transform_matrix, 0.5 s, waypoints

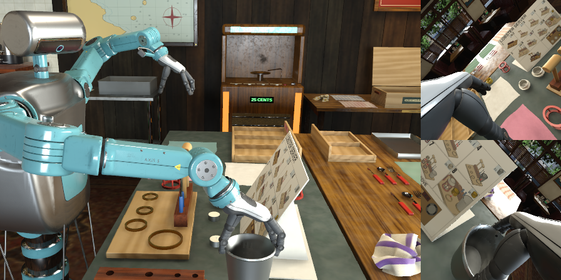R 644 -393 141, 0 0 -100, 99 11 0, 96, tips 15 -13 122, 22 105 124, 4 100 126. L 411 349 353, 0 0 -100, -99 15 0, 96, tips 15 12 123, 21 -106 124, 4 -106 125. Base. Camera 567 -1133 601, -1 96 -28, 100 2 1
right matrix: -0.112 0.994 -0.002 0.644 0.994 0.112 0.001 -0.393 0.001 -0.002 -1.000 0.141; gripper: 0.096; thumb: 0.015 -0.013 0.122; index: 0.022 0.105 0.124; middle: 0.004 0.100 0.126
left matrix: -0.148 -0.989 -0.004 0.411 -0.989 0.148 0.001 0.349 0.000 0.004 -1.000 0.353; gripper: 0.096; thumb: 0.015 0.012 0.123; index: 0.021 -0.106 0.124; middle: 0.004 -0.106 0.125
base: 0.000 0.000 0.000

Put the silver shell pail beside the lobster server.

right matrix: -0.230 0.973 -0.003 0.580 0.973 0.230 0.002 -0.359 0.003 -0.002 -1.000 0.169; gripper: 0.085; thumb: 0.014 0.000 0.124; index: 0.021 0.094 0.128; middle: 0.005 0.089 0.125
